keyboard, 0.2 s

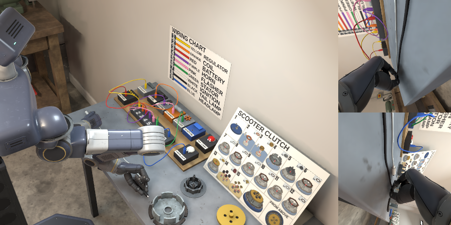R -59 1098 859, 51 55 -66, 81 -6 58, 0, tips 15 36 124, 16 57 126, 7 44 72, -10 40 64, -21 39 58. L -340 1098 1246, -47 55 69, -81 4 -58, 0, tips 14 -36 125, 16 -57 126, 6 -44 72, -10 -40 63, -21 -39 57. Base. Camera 1114, 2 63 77, 100 -4 0

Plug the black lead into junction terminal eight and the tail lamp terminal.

R> d6 r17 w6 i5 e3 l2 thumb -1 -6 2 index -1 5 2 middle 0 0 -2 ring 0 0 -2 L> d4 r16 s1 k3 e1 l2 thumb -1 6 2 index -1 -6 2 middle 0 0 -3 ring 0 0 -2 little 0 -1 -2
